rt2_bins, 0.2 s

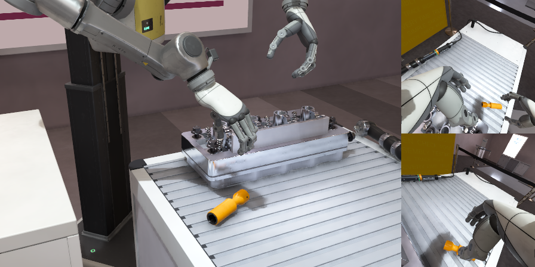R 559 -457 195, 3 28 -96, 92 -37 -8, 62, tips 12 12 134, 25 90 135, 6 90 135, -11 90 131. L 633 -273 339, -41 -57 -71, -85 -3 52, 62, tips 12 -12 134, 25 -90 135, 6 -90 135, -11 -91 131. Camera 820 -1368 612, -33 86 -39, 94 35 -1

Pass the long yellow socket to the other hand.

0 125 117 95 104 141 136 103 128 128 128 128 128 128 128 128 128 128 128 128 128 128 128 128 128 128 104 128 128 128 128 128 128 128 128 128 128 128 128
